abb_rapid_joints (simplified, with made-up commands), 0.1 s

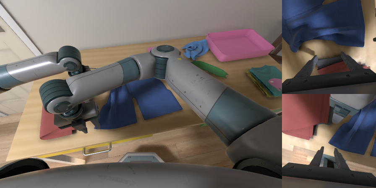R joints 74 -17 -92 108 76 -97 106, 292 215 826, 0 0 -100, 33 -94 0, 44. L joints 63 53 -74 127 73 -95 -13, 467 253 795, 0 0 -100, -100 -9 0, 100. Torso joints 644. Base. Head 0 57. Camera 125 3 1355, 54 0 -84, 0 -100 0
T_ROB_R: MoveAbsJ [74.2,-17.3,-91.7,108.4,76.1,-97.4,105.6], v10, fine, tool0;
T_ROB_R: g_MoveTo 44.0;
T_ROB_L: MoveAbsJ [62.9,52.6,-74.2,127.2,73.2,-94.7,-13.1], v10, fine, tool0;
T_ROB_L: g_MoveTo 100.4;
Set_torso [643.8];
Set_base [0.0,0.0,0.0];
Set_head [0.1,56.9];

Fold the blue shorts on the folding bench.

T_ROB_L: MoveAbsJ [62.5,52.6,-74.3,127.2,72.8,-94.4,-13.1], v20, fine, tool0;
T_ROB_L: g_MoveTo 99.9;
Set_base [0.0,0.1,0.0];
